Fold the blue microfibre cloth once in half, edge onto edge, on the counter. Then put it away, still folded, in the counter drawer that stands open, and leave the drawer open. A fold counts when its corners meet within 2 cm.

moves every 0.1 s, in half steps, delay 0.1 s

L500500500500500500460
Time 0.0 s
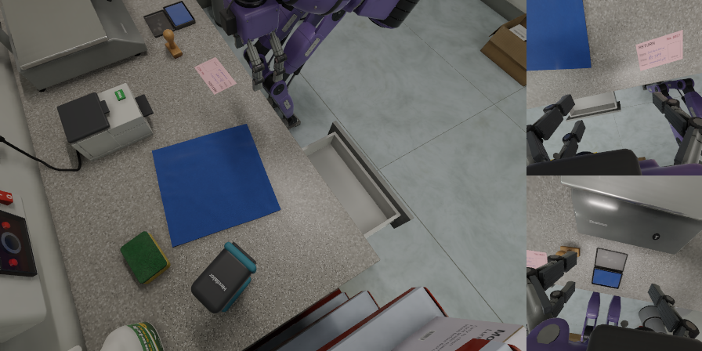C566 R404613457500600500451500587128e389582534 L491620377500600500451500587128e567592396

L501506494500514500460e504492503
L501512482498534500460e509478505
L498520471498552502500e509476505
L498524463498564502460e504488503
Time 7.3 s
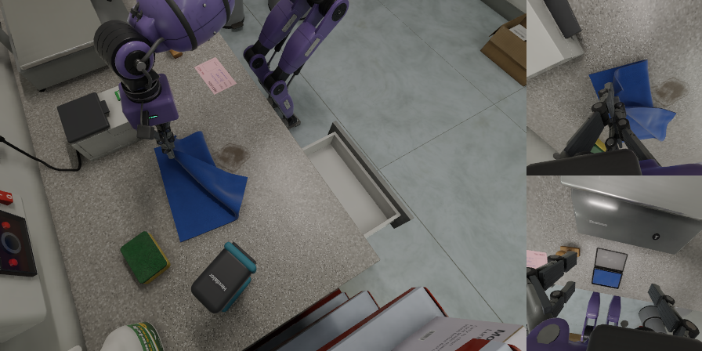C566 R404613457500600500451500587128e389582534 L440638333493600493593509535000e502568398

L469530493502498516500
L471530491498500512500
L477524490497500508500
L483516491497500506512
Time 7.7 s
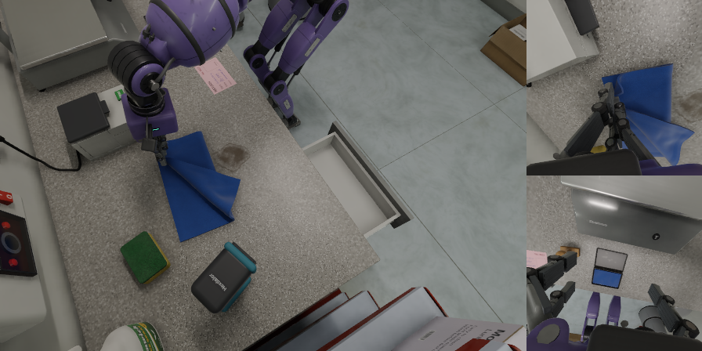C566 R404613457500600500451500587128e389582534 L434645331482598494591519536000e500573398

hold
L498500500500500502526
L500500502
L500502502500500500540
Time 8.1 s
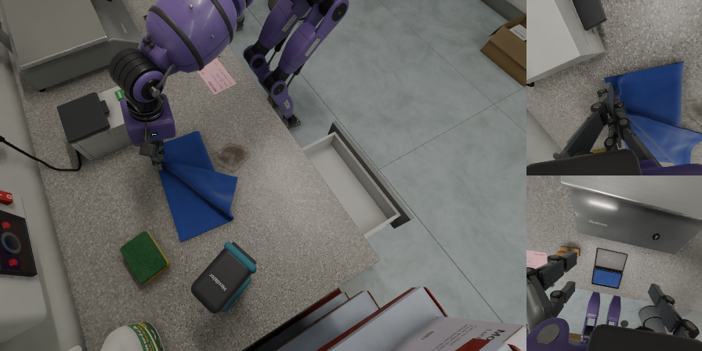C566 R404613457500600500451500587128e389582534 L432646330480598493591521535008e499574398

hold
L502494500
L504478501
L506464503500496500500
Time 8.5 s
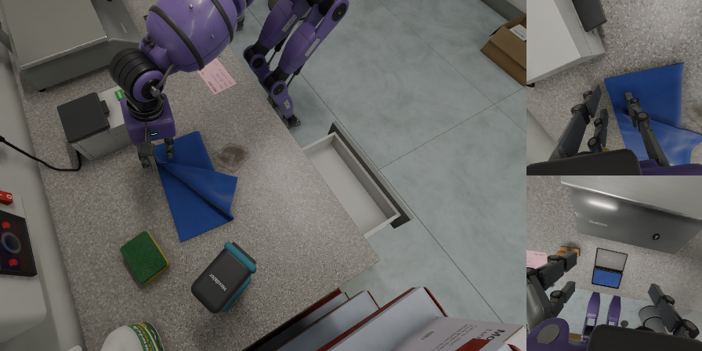C566 R404613457500600500451500587128e389582534 L432645331480598493591521535040e500572398

L505460505500490500500
L507466507500478498500
L510474512502460498500
L511484518502444500500
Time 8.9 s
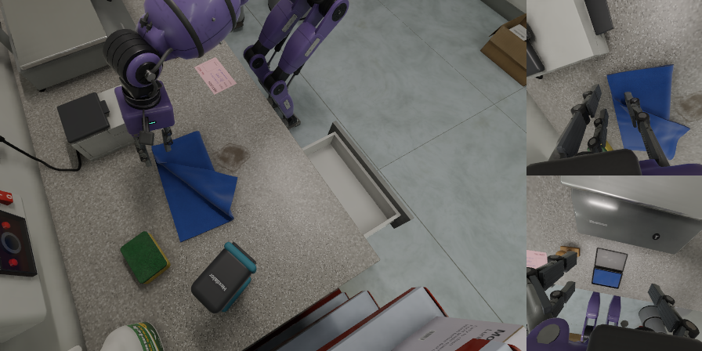C566 R404613457500600500451500587128e389582534 L434637332482598490586520547040e504566398

L511488520502434498500
L511490520504428499500
L509492520504426499500
L511492520502426498500
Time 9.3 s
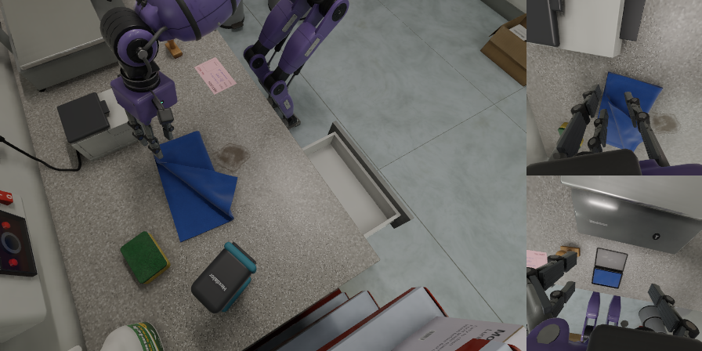C566 R404613457500600500451500587128e389582534 L436635336489598484551519584040e507560399

L511490522502426498500
L513488522504426499500
L511490520504428499500
L510492516502436498500e487496504
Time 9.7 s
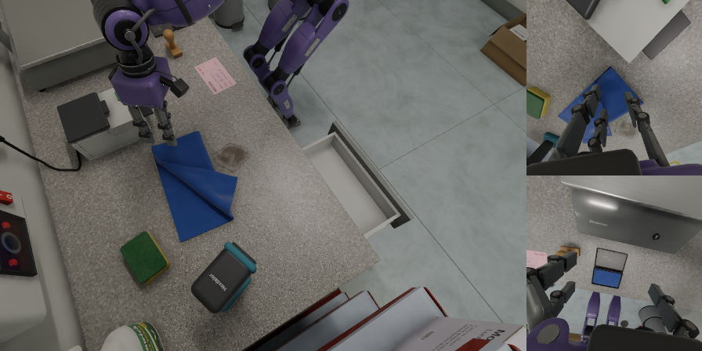C566 R404613457500600500451500587128e389582534 L439632341499599483497517599040e505556401

L508494511502450498500
L507496507502464498500
L503498505500482500500
L500498502500496500500
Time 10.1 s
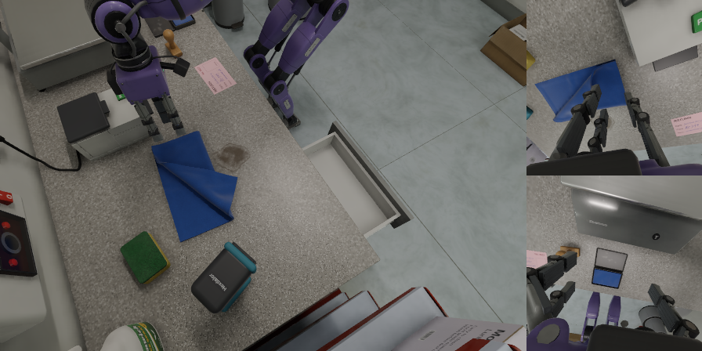C566 R404613457500600500451500587128e389582534 L440631343506599485464516592040e504555402

L500500500
hold
hold
L498526500500498500500
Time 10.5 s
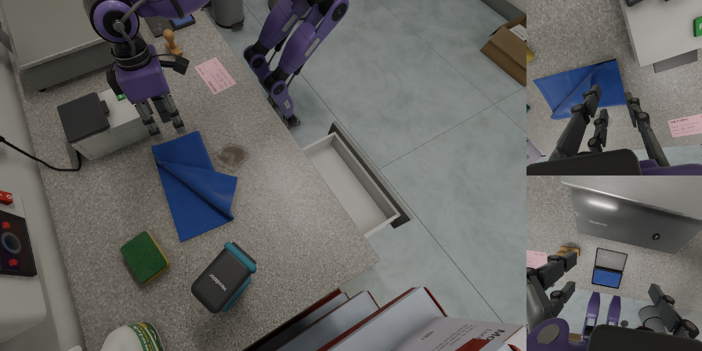C566 R404613457500600500451500587128e389582534 L440631343506599485464516592040e504556402

L496552501500494500500e496530489
L495566503500494500500
L498568502500494500500
L496552501
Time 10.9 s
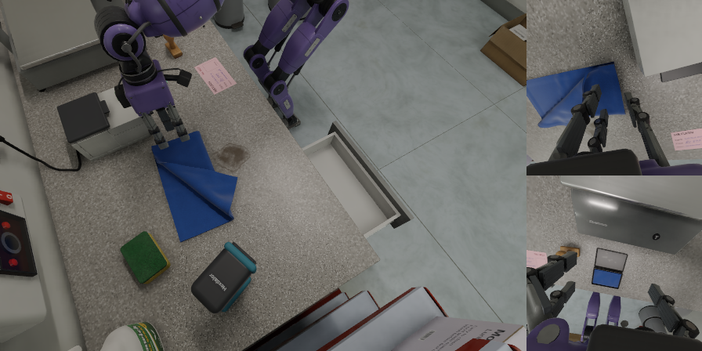C566 R404613457500600500451500587128e389582534 L439644343507599486460516590040e502562400

L496532501500498502500
L498518500500498502500
L502514500500498500493
L498508500500500500500
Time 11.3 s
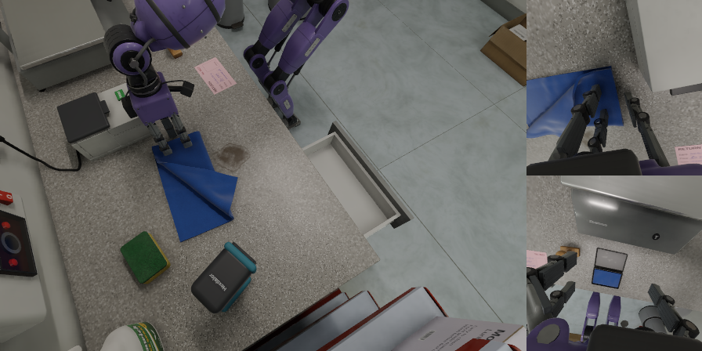C566 R404613457500600500451500587128e389582534 L439649344506599486458516590040e500564400

L498504500500500500487
hold
L502506500500500500487
L500504502
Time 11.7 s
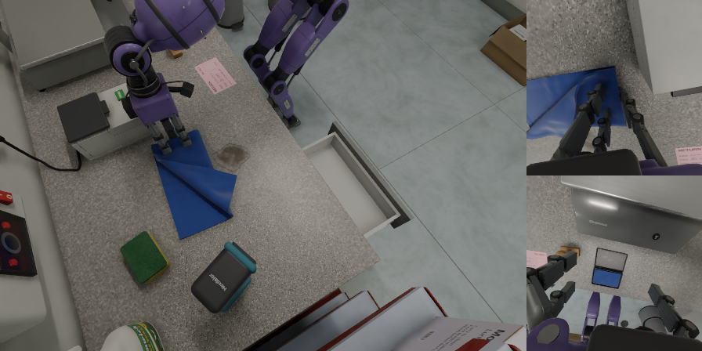C566 R404613457500600500451500587128e389582534 L439650343507599485458516590021e500564400

L498504502500500500490
L500504502502500500490
L502506500502502500493
L502506500500502500497
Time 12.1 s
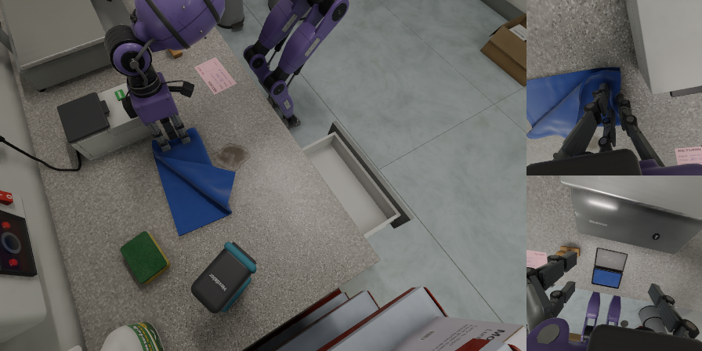C566 R404613457500600500451500587128e389582534 L439650344506599485459516590006e501564400

L500506502500500500495
hold
hold
hold
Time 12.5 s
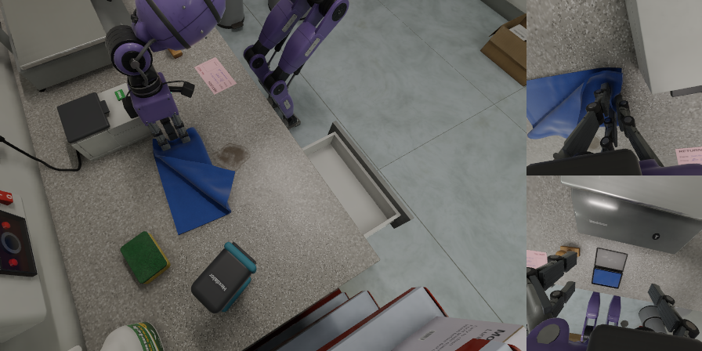C566 R404613457500600500451500587128e389582534 L439650344506599485459516590003e501564400

L502498500
L503476496
L503454492
L501446492
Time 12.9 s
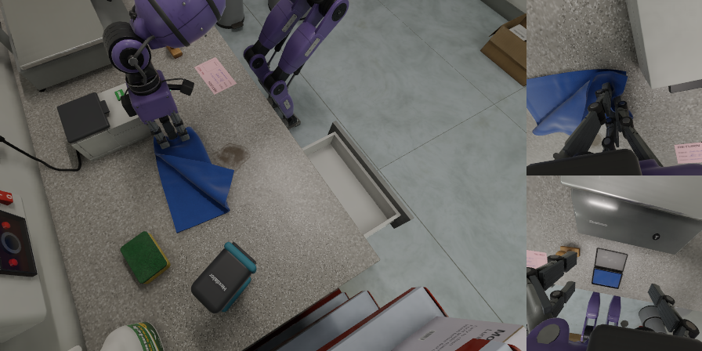C566 R404613457500600500451500587128e389582534 L439645343506599485459516590001e502562400

L499452496
L498472500
hold
hold
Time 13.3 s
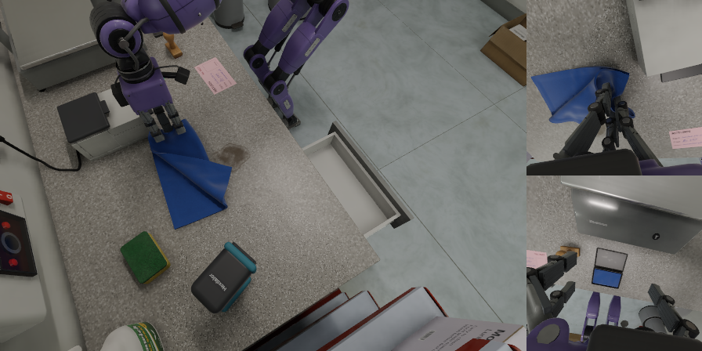C566 R404613457500600500451500587128e389582534 L439638342506599485459516590001e502560401

hold
hold
L507474491
L515446484496500497500
L521430479494500497500
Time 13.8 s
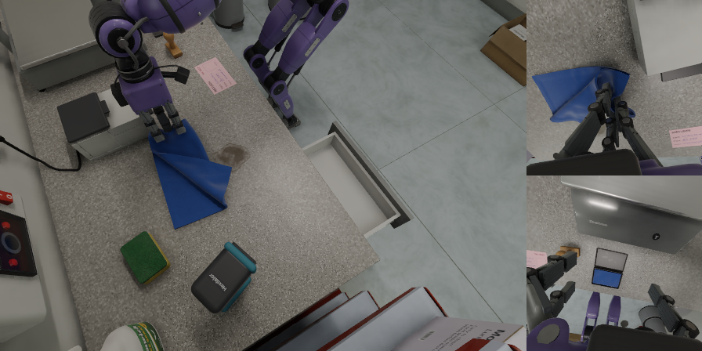C566 R404613457500600500451500587128e389582534 L440634341507599485459516590001e503558401

L524424475494500497500
L529420472496500497500
L533420473496500497500
L539420472494500497500
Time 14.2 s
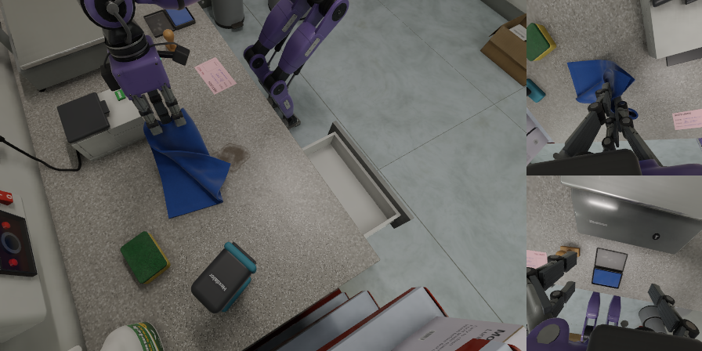C566 R404613457500600500451500587128e389582534 L446617335508598481459520589001e506554402

L545420469493500495500
L552426464493500495500
L557434458492500497500
L560438455492500497500
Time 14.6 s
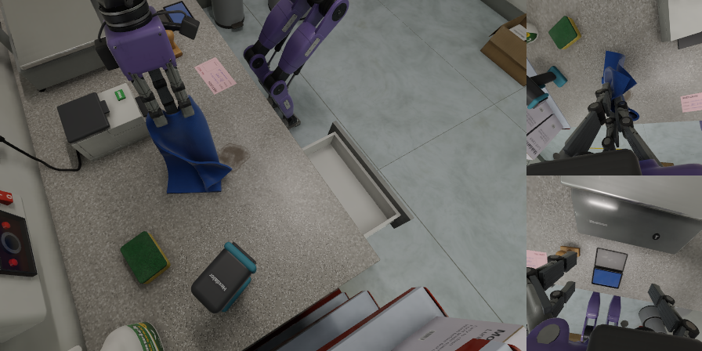C566 R404613457500600500451500587128e389582534 L457600328510597476460526588001e509550402

L562438455493500495500
L556440462493500495500
L551446469492500497500
L542456474494500497500
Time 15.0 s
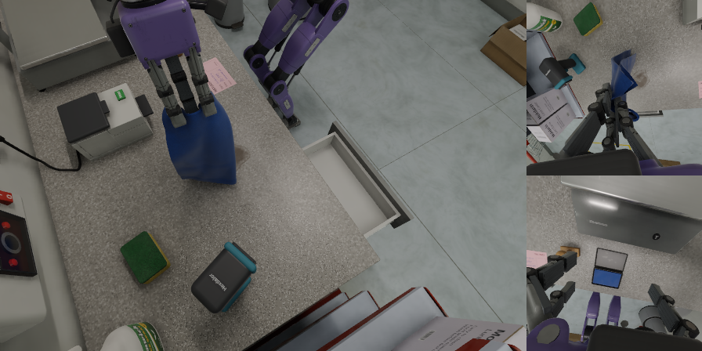C566 R404613457500600500451500587128e389582534 L470586319513595472461531586001e510549403

L534466479494500497500
L516482488
hold
hold
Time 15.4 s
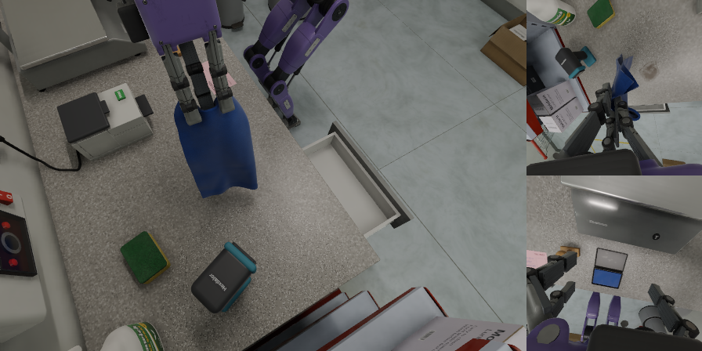C566 R404613457500600500451500587128e389582534 L476580315514594469461534586001e508549403

hold
hold
L500500500
hold
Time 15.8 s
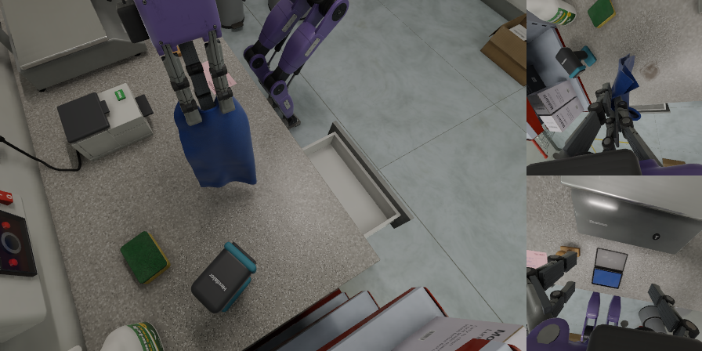C566 R404613457500600500451500587128e389582534 L476580315514594469461534586001e508549403

hold
hold
hold
hold
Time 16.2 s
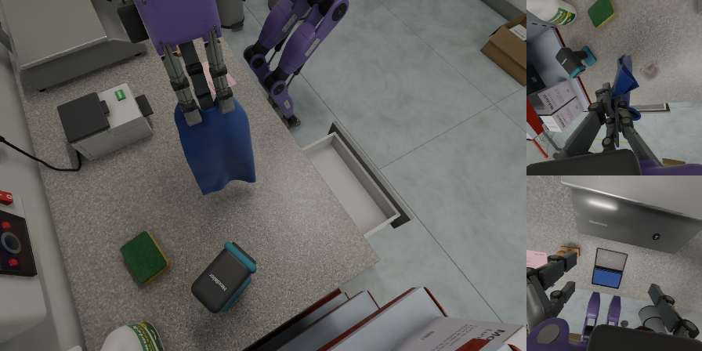C566 R404613457500600500451500587128e389582534 L476580315514594469461534586001e508549403

hold
hold
hold
hold
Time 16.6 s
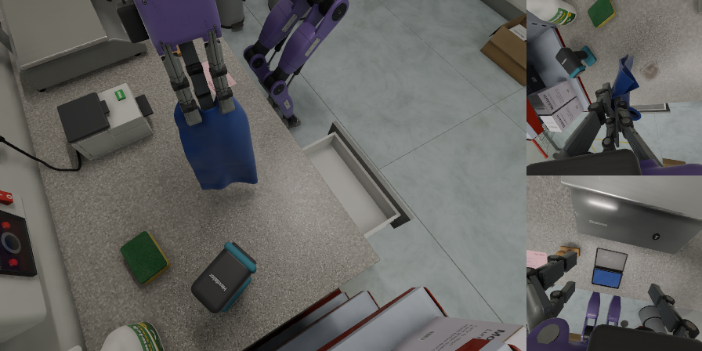C566 R404613457500600500451500587128e389582534 L476580315514594469461534586001e508549403

hold
hold
hold
hold
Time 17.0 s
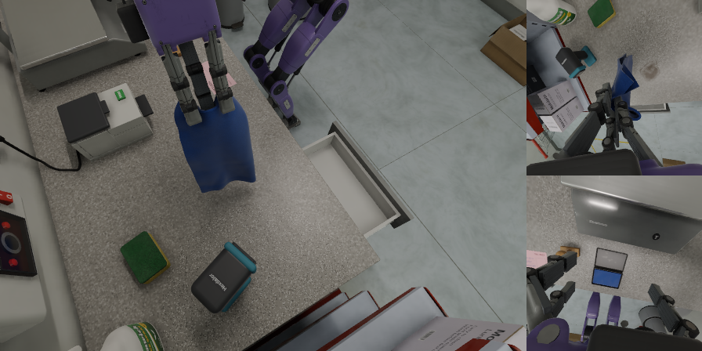C566 R404613457500600500451500587128e389582534 L476580315514594469461534586001e508549403

hold
hold
hold
hold
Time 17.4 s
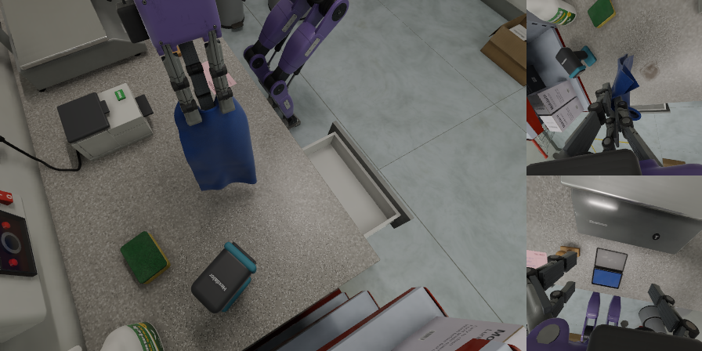C566 R404613457500600500451500587128e389582534 L476580315514594469461534586001e508549403

hold
hold
hold
hold
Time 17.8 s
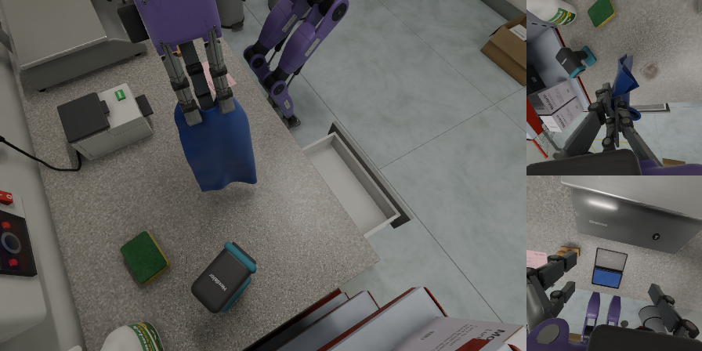C566 R404613457500600500451500587128e389582534 L476580315514594469461534586001e508549403

hold
hold
hold
hold
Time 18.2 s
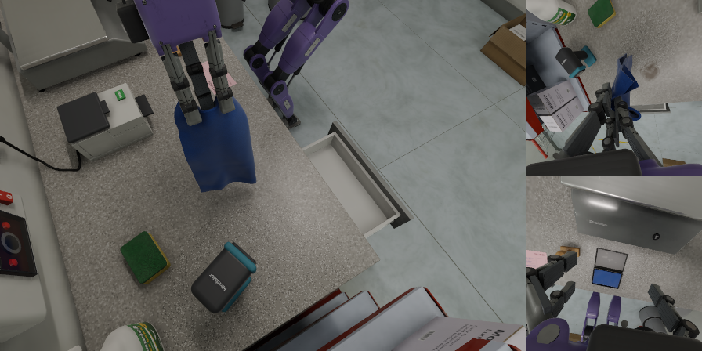C566 R404613457500600500451500587128e389582534 L476580315514594469461534586001e508549403

hold
hold
L499522508
L496544516
L493558521
